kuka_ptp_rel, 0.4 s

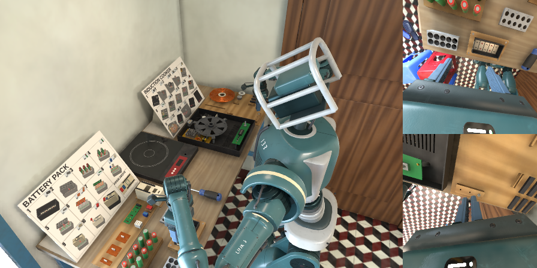R joints 49 102 -68 97 -85 71 -35, 302 -577 878, 0 0 -100, 51 -86 0, 8. L joints 63 81 -54 134 -87 99 52, 312 312 970, 0 -1 -100, 1 -100 1, 80. Torso joints 372. Base. Camera -23 805 1856, 34 -69 -64, -91 -41 -4

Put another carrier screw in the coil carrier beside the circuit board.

R: PTP_REL {A1 6.24, A2 -0.75, A3 3.14, A4 4.48, A5 -1.19, A6 8.67, A7 -5.33}
R: GRIP(0.0)
L: PTP_REL {A1 -0.19, A2 0.03, A3 -0.15, A4 0.01, A5 -0.24, A6 -0.23, A7 -0.05}
SET_torso({t1 1.5})
